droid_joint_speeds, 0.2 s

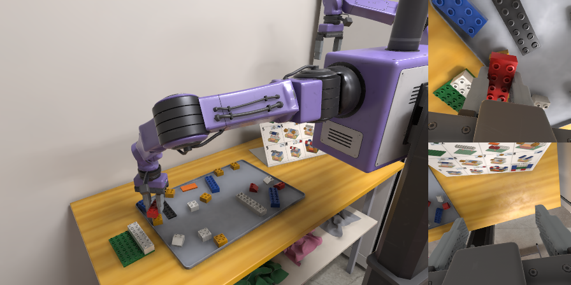R joints 127 54 75 93 65 131 172, 495 -278 474, 0 0 -100, 0 -100 0, 94. L joints 82 86 65 90 -73 -67 -14, 396 541 69, 0 0 -100, -61 -80 0, 31. Torso joints 843. Base. Camera -330 700 640, 80 -42 -43, -47 -88 -2

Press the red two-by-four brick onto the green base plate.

[0.00, 0.00, 0.00, 0.00, 0.00, 0.00, 0.00, 0.00, 0.05, 0.24, -0.08, -0.38, 0.30, 0.04, 0.70, 1.00, 0.000, 0.000, 0.000, 0.00]
